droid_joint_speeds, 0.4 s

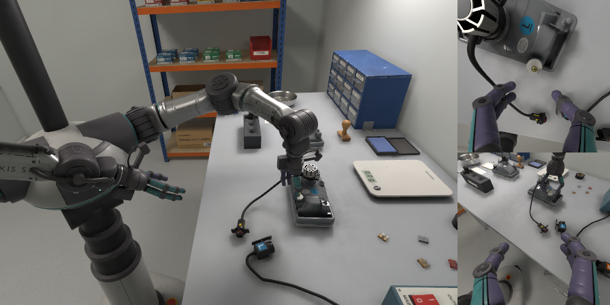R joints 140 13 60 116 -46 -8 82, 269 112 193, 16 78 -60, 99 -12 10, 63, tips 0 -36 98, 8 38 98, -8 38 98. L joints 124 52 44 67 116 82 -28, 385 366 97, 0 -1 -100, 84 -54 0, 42, tips 0 27 96, 8 -26 97, -8 -26 97. Torso joints 231. Camera 659 -64 528, -64 55 -54, 68 73 -5

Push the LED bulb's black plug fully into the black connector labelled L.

[-0.22, -0.35, -0.16, -0.40, 0.05, 0.18, 0.04, 0.70, 0.000, 0.043, -0.005, 0.000, -0.036, -0.002, 0.000, -0.036, -0.002, 0.20, 0.09, -0.10, 0.46, -0.02, -0.09, 0.98, 0.40, 0.000, 0.000, 0.000, 0.000, 0.000, 0.000, 0.000, 0.000, 0.000, 0.000]
